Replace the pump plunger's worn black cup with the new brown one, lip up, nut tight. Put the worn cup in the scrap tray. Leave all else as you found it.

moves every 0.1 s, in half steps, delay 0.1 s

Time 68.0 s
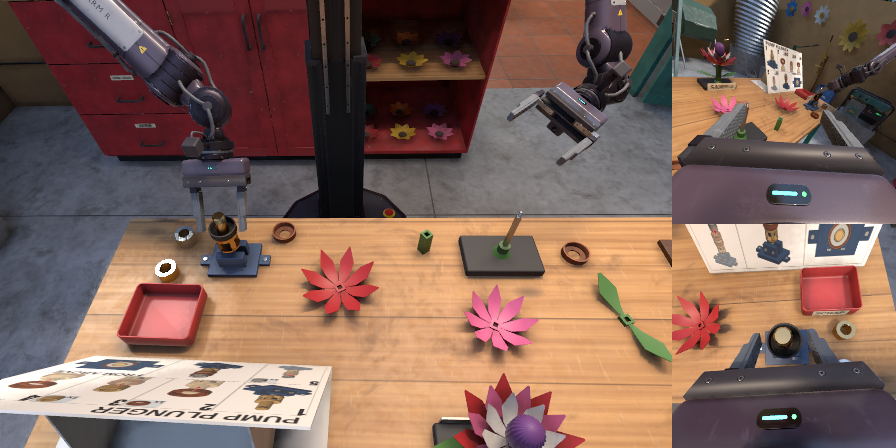C551 R445642359500578438400500500066e385536418 L590618389420507440441475576110e623542476

hold
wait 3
R498500502500500500495
hold
hold
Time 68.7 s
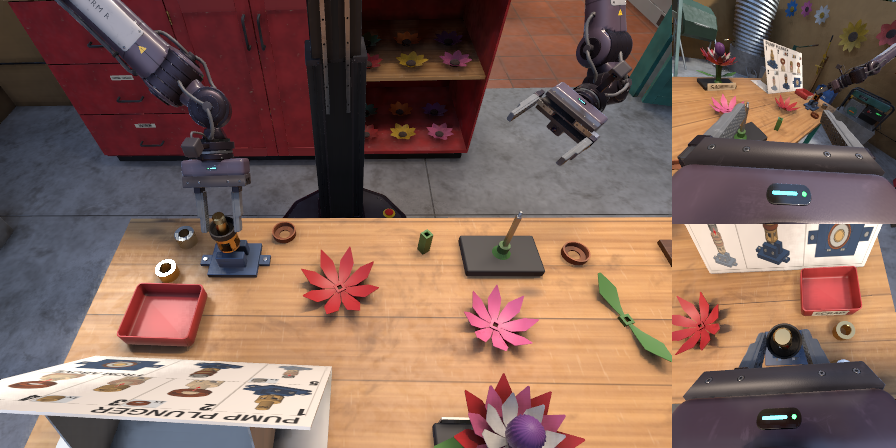C551 R445642359500578438400500500050e385536418 L590618389420507440441475576110e623542476

R497484503
R497464503
R498446502
R498432502
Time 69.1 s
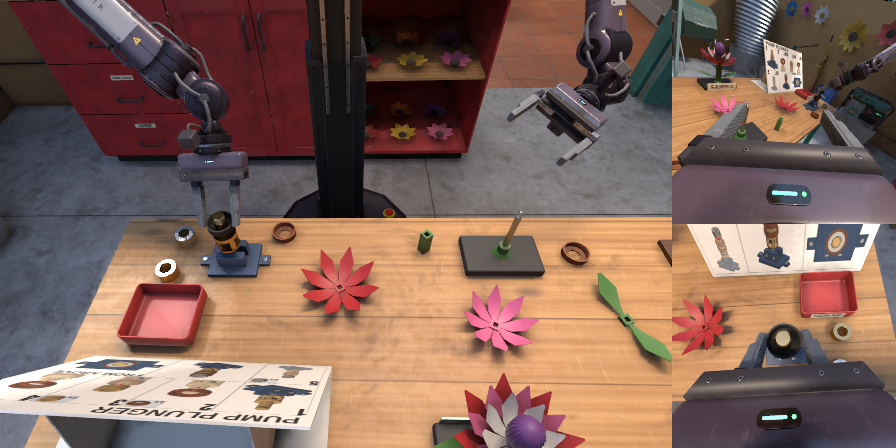C551 R445635359500578438400500500050e382532421 L590618388420507440441475576110e623542476

R496422499
R490424492500502502500
R475448476500506500500
R460478458500508500500e494482501
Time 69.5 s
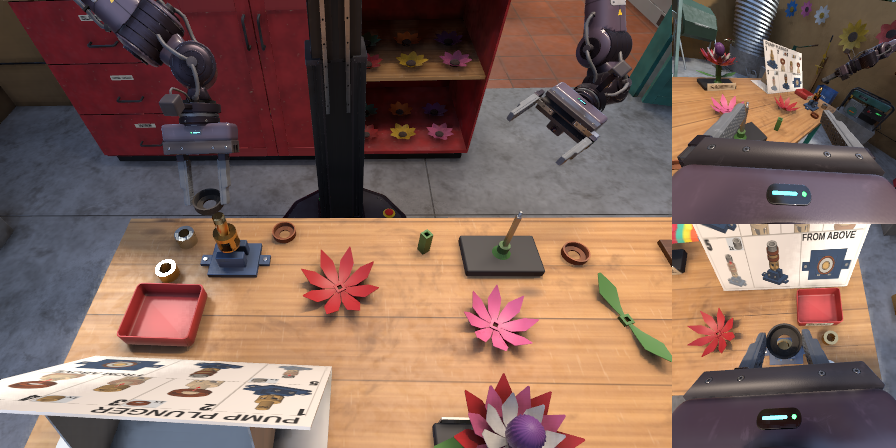C551 R442620356499578437400500502050e378525426 L590618389420507440441475576110e623542476

R448518446500510500500e508498483
R444548438500512500500
R443566442500512500500
R446572447500512500500
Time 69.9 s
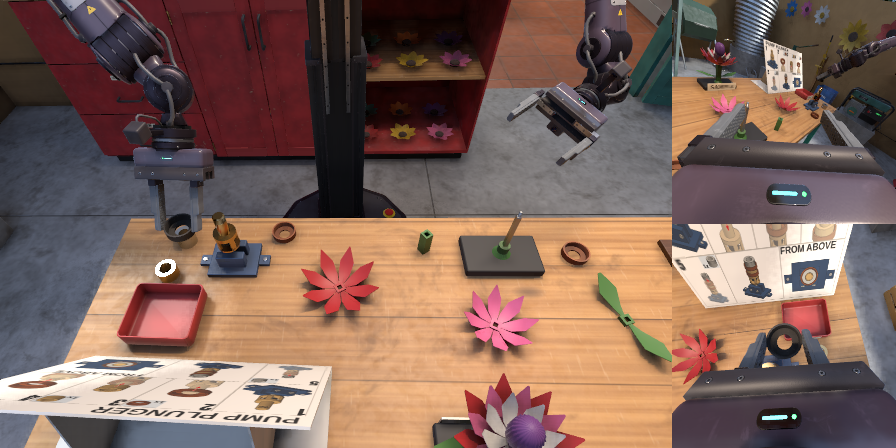C551 R430629343493578438401500511050e381528421 L590618388420507440441475576110e623542476

R450574450500512500500
R453576453498512500500
R458574458498510500500
R463568465500508500500
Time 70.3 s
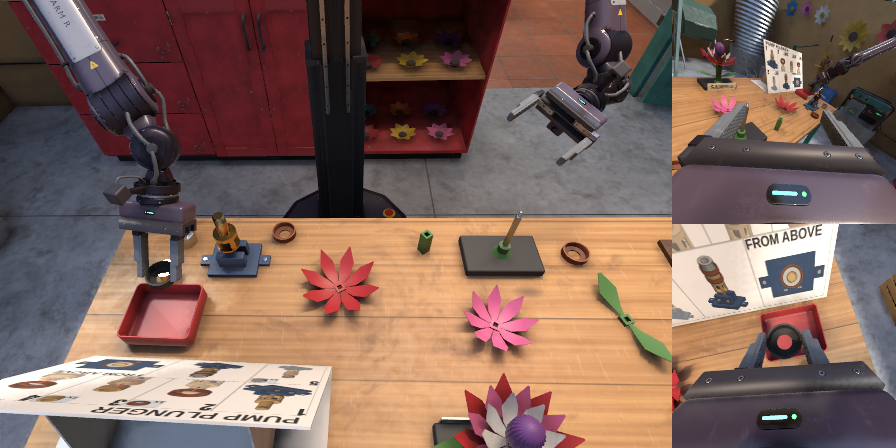C551 R420646332488578439402500519050e389537414 L590618389420507440441475576110e623542476

R475550476
R486532489500502500500
R492516498
R498504502
